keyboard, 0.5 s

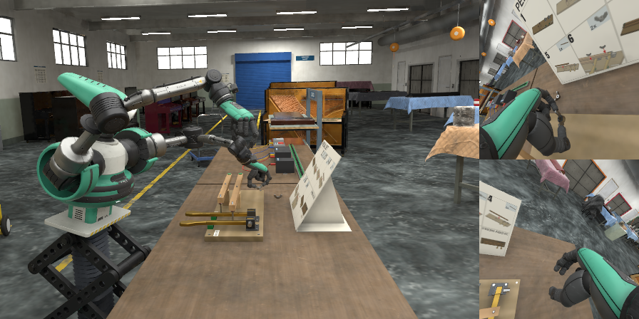R 8 195 1335, -1 100 0, 85 1 -53, 31, tips 15 24 125, 24 69 125, 7 70 125, -10 40 66, -22 39 60. L 71 453 1785, -6 99 15, -87 2 -49, 19, tips 17 -23 106, 17 -70 108, 7 -45 62, -10 -42 56, -22 -41 51. Base. Camera 1376, 0 18 98, 100 2 0

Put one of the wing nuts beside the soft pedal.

L> a5 r42 s89 e7 x15
